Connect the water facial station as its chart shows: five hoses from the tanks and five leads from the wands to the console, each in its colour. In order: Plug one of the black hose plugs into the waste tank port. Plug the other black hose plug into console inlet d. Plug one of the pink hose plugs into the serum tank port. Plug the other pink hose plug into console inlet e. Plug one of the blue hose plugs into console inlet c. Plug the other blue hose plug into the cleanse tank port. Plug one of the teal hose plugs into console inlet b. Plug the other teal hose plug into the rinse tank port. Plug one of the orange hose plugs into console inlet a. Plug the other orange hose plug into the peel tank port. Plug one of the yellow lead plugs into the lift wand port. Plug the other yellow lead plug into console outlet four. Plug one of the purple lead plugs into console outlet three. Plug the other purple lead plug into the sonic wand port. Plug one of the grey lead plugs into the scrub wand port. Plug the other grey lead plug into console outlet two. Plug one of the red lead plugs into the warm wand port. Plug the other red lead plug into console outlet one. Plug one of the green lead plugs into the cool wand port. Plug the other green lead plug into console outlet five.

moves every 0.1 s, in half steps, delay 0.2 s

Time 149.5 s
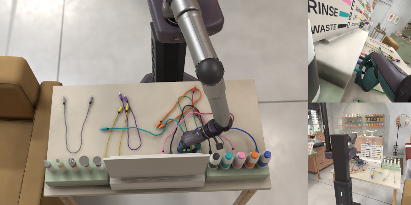C564 R529937400479593469403477496001t518535607i518557609m507545562r490543556l478542551e544814434

R498500495
R497498490
R498498489
R499498485
R498498482
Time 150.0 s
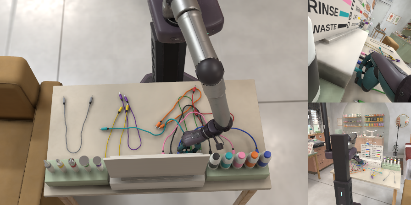C564 R529937400479593469403477496001t518535607i518557609m507545562r490543556l478542551e544814434

R498498480
R500498483
R500498481
R501498479
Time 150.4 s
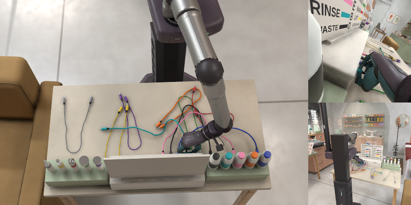C564 R529937399479593469403477496001t517535606i518557609m507545562r490543556l478542551e544814434

R501498479t503521487
hold
R498498487
R498500493
